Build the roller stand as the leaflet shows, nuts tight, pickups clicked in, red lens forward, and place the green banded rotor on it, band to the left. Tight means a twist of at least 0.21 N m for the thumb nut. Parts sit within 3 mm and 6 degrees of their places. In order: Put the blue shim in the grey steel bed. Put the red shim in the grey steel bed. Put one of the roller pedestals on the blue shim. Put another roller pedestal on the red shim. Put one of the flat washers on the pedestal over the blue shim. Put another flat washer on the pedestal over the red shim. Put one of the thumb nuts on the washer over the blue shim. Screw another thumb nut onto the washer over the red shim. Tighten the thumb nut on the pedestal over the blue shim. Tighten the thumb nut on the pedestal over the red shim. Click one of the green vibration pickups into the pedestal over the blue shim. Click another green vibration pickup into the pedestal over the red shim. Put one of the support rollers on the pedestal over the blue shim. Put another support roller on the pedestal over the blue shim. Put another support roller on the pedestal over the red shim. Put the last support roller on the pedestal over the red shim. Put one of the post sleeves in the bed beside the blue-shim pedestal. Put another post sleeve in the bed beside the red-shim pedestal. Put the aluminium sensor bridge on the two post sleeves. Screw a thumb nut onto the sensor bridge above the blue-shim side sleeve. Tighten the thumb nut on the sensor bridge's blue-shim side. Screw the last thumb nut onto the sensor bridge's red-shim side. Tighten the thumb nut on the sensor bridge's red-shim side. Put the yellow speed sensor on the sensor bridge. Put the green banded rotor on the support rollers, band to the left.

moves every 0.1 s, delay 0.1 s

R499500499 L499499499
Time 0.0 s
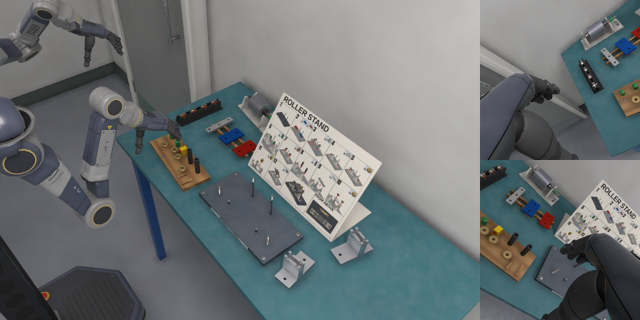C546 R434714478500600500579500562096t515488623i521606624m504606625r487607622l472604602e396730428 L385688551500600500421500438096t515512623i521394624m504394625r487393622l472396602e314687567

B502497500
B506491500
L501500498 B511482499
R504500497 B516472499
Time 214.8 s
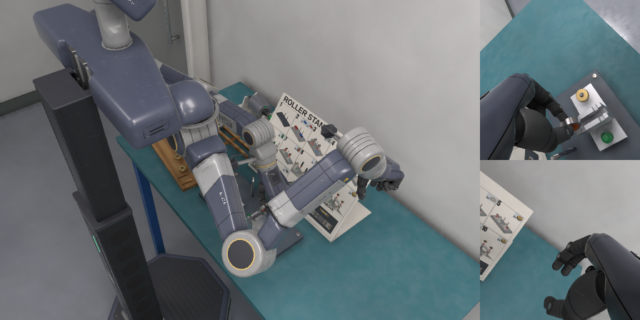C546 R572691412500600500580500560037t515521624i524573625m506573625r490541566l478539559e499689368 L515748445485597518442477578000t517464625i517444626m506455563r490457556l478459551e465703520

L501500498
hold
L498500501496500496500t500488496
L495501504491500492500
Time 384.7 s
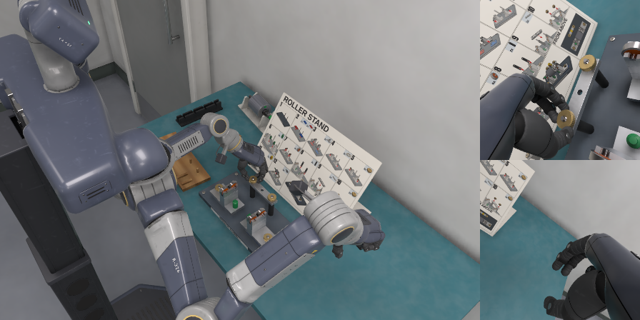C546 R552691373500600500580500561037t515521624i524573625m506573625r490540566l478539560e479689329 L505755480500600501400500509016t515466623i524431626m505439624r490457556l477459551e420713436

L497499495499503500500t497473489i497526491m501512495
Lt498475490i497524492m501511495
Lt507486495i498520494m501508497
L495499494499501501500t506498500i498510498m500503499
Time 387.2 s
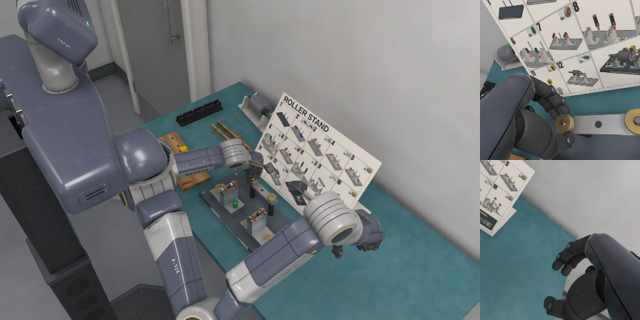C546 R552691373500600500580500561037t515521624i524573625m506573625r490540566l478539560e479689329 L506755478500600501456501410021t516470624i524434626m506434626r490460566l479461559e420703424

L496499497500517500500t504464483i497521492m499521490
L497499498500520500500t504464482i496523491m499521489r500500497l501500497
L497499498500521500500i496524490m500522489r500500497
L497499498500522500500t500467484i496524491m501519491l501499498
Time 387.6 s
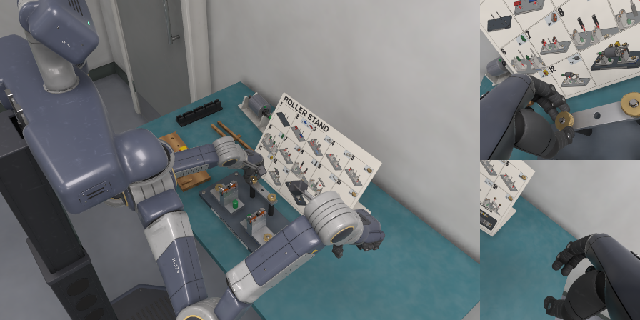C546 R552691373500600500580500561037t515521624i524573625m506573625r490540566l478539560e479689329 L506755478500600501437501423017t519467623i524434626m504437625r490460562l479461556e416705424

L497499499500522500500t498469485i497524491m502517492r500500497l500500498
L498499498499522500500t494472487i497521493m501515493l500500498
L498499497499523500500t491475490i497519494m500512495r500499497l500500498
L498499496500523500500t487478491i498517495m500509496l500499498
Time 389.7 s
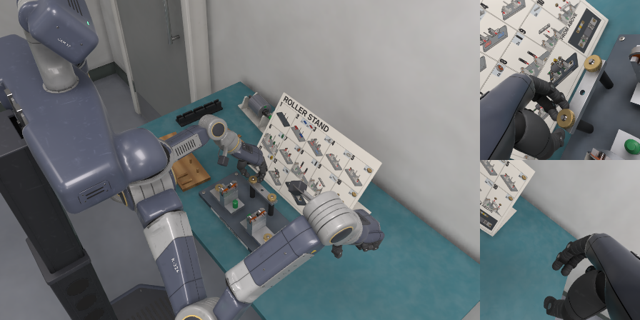C546 R552691373500600500580500561037t515521624i524573625m506573625r490540566l478539560e479689329 L505755479500600501400500496024t507468622i525426626m505433624r490457556l478459551e418714434

Lt507509502i498498499m502491500r500501504l500501504
Lt505505501i499502500m501496500r500501506l500500502
Lt503503501i500503501m500501501r500501505l500500502
Lr500502503
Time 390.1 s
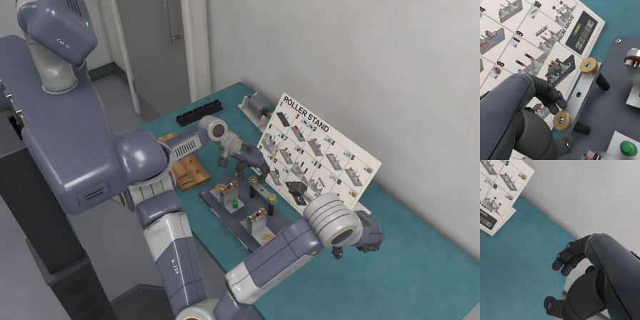C546 R552691372500600500580500561037t515521624i524573625m506573625r490540566l478539560e479689329 L505755478500600501400500497037t514477624i524426625m507425625r490459563l478460556e418713434

L498498501i500502500r500500502l500500502
L498491500r500500501
L499483500r500500501l501500502
L499475500
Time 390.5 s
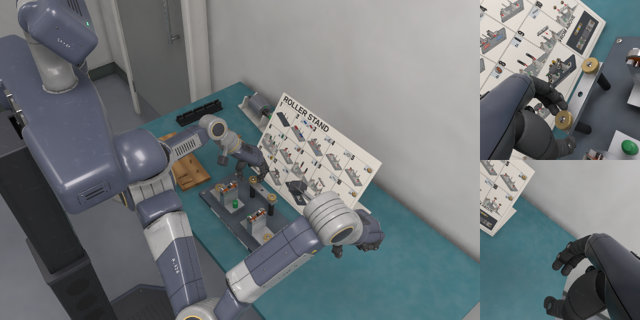C546 R552691373500600500580500561037t515521624i524573625m506573625r490540566l478539560e479689329 L505753478500600500400500497036t515479624i524428626m507427626r490460566l478461558e419712434

L498471501
L498474500
L499480500
L499489500
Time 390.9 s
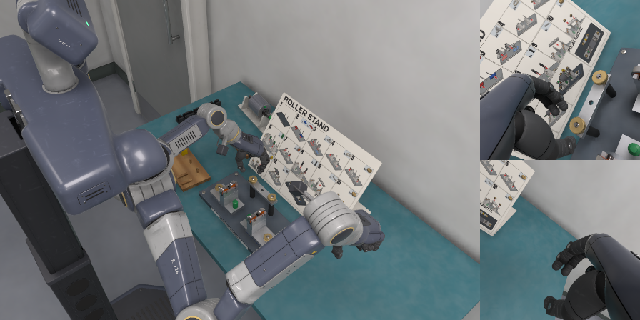C546 R552691373500600500580500561037t515521624i524573625m506573625r490540566l478539560e479689329 L505742478501600500400501497036t515479624i524428625m507427626r490460566l479461559e422708432

hold
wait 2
L498500501
L496501502
L494502505500498500500
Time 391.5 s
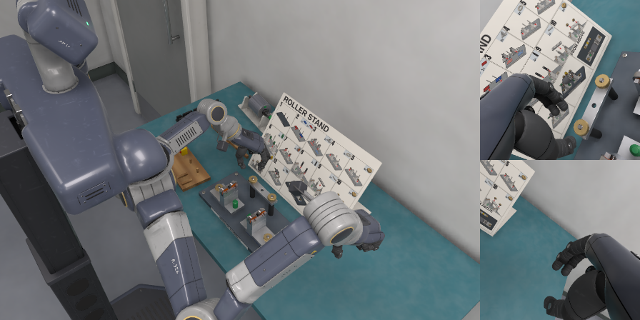C546 R552691373500600500580500561037t515521624i524573625m506573625r490540566l478539560e479689329 L505740479500600500400500497036t515479624i524428625m507427626r490460566l479461559e422708432

L491504507501496501500e494508505
L488505510501495501500e490514509
L486506513501495500500e488517511
L483506516501494499500e485519513
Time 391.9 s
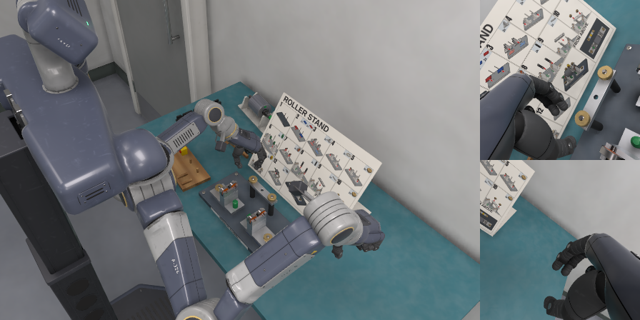C546 R552691373500600500580500561037t515521624i524573625m506573625r490540566l478539560e479689329 L501742482499600502400499491036t515479624i524428625m507427626r490460566l479461559e418713435

L481506517501493499500e482521516
L479505518501492500500e479522519
L477505518502492499500e476522522
L476503518502492498500e472522524
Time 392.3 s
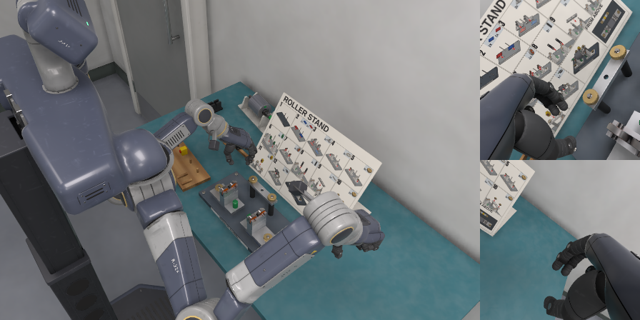C546 R552691373500600500580500561037t515521624i524573625m506573625r490540566l478539560e479689329 L493745490500600503402501480036t515479624i524428625m507427626r490460566l479461559e409723443

L475501517501493498500e471521528
L474500516501493498500e469519531
L474499514501494498500e467516532
L474497512501495498500e466513534
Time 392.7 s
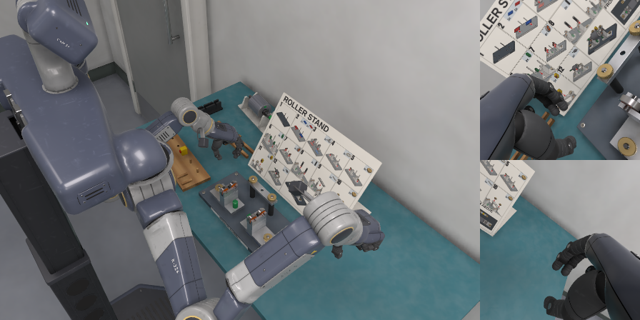C546 R552691373500600500580500561037t515521624i524573625m506573625r490540566l478539560e479689329 L482745498503600506405505469036t515479624i524428625m507427626r490460566l479461559e395732457

L473496509501496498500e465509535
L473495506500496498500e465506535
L473495504499497499500
L474495501499498499500
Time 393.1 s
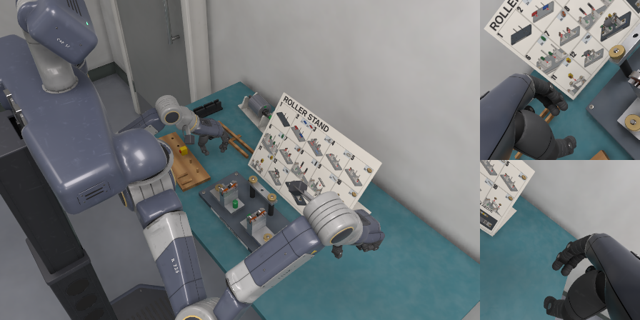C546 R552691373500600500580500561037t515521624i524573625m506573625r490540566l478539560e479689329 L471743501505600507407507464036t515479624i524428625m507427626r490460566l479461559e379735473

L474495499499499500500e468494534
L474495498498499501500e471492529
L475496496e473490528
L476497494498500501500e475489528
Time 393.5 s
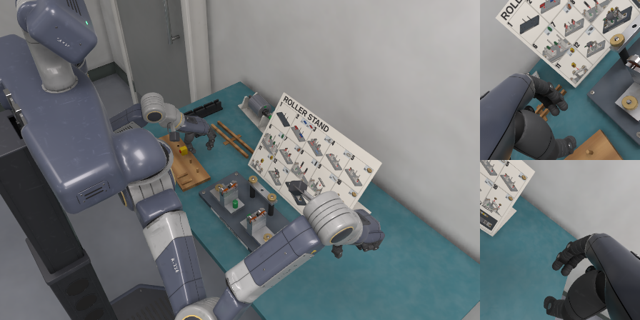C546 R552691373500600500580500561037t515521624i524573625m506573625r490540566l478539560e479689329 L461741500505600505408507462036t515479624i524428625m507427626r490460566l479461559e365731488

L477497495497500502500e478488525
L479497495e482486522
L481497495498500502500e484487520
L483498496498500502500e488489517
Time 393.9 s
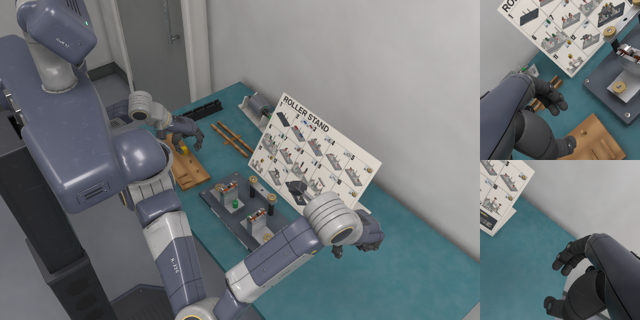C546 R552691373500600500580500561037t515521624i524573625m506573625r490540566l478539560e480689329 L452740498503600503408504462036t515479624i524428625m507427626r490460566l479461559e356725498

L486499496498500502500e491490513
L489499497499500502500e493492509
L492499498e496495506
Le498498503
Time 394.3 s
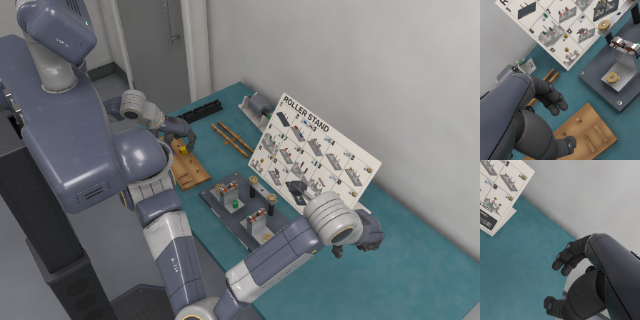C546 R552691373500600500580500561037t515521624i524573625m506573625r490540566l478539560e480689329 L447740496500600500408500462036t515479624i524428625m507427626r490460566l479461559e353722503

hold
hold
hold
L498503506500507500500e492489513
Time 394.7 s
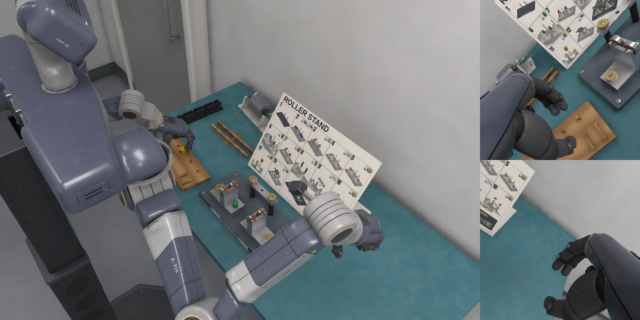C546 R552691373500600500580500561037t515521624i524573625m506573625r490540566l478539560e479689329 L447740496500600500408500462036t515479624i524428625m507427626r490460566l479461559e353721503

L497506512500514500500e484476526
L497508516499517500500e481472527
L497508516499518500500
L497508516500519500500
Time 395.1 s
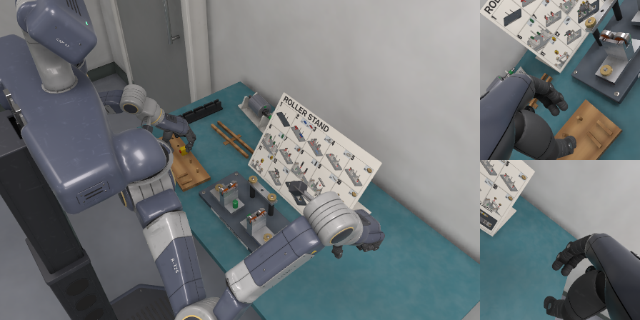C546 R552691373500600500580500561037t515521624i524573625m506573625r490540566l478539560e479689329 L446744503499600500401499489036t515479624i524428625m507427626r490460566l479461559e346711514

L497507516500518499500
L497507516500518499500
L497508516500518500500
L497508516500518500500
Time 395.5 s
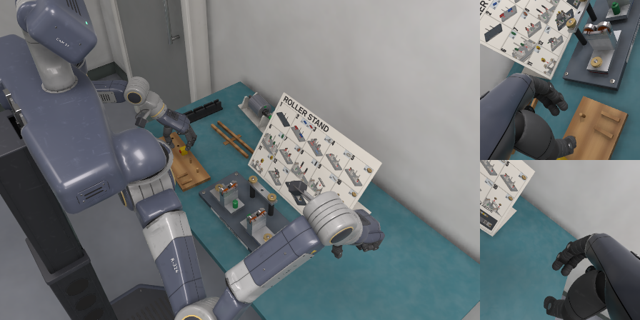C546 R552691373500600500580500561037t515521624i524573625m506573625r490540566l478539560e479689329 L445747509499600500401499513036t515479624i524428625m507427626r490460566l479461559e343700523

L498508517499518500500
L498508516499519500500e505492510
L498508516500519499500
L497508515500518499500
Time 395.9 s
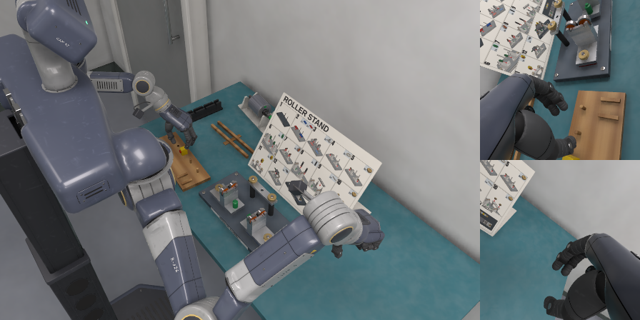C546 R552691373500600500580500561037t515521624i524573625m506573625r490540566l478539560e479689329 L445751517500600500410500543036t515479624i524428625m507427626r490460566l479461559e345695528

L497508516500518500500
L498508516500519500500
L498508516500519500500
L497508516500519500500
